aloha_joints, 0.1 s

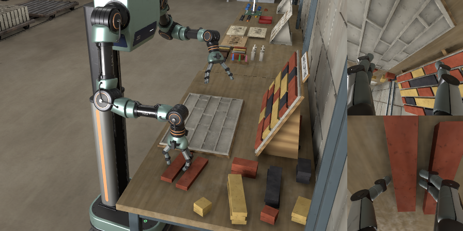R joints 1 16 93 16 -94 4, 423 -330 881, 0 0 -100, 100 -6 0, 60, tips 0 -40 146, 12 38 147, -12 38 146. L joints -16 47 123 59 -69 -116, 422 271 1033, 35 -40 -85, 74 67 0, 126, tips 0 75 145, 12 -74 147, -12 -74 147. Torso joints 880. Base. Camera 879 -1488 1791, -33 81 -48, 92 38 0
[-0.272, 0.814, 2.152, 1.022, -1.199, -2.022, 1.00, 0.000, 0.075, 0.145, 0.012, -0.074, 0.147, -0.012, -0.074, 0.147, 0.017, 0.284, 1.625, 0.287, -1.637, 0.074, 0.48, 0.000, -0.040, 0.146, 0.012, 0.038, 0.147, -0.012, 0.038, 0.146, 0.880, 0.000, 0.000, 0.000]

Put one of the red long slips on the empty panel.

[-0.270, 0.811, 2.150, 1.021, -1.202, -2.023, 1.00, 0.000, 0.075, 0.145, 0.012, -0.074, 0.147, -0.012, -0.074, 0.147, 0.017, 0.278, 1.610, 0.281, -1.623, 0.069, 0.48, 0.000, -0.039, 0.146, 0.012, 0.039, 0.147, -0.012, 0.038, 0.147, 0.880, 0.000, 0.000, 0.000]
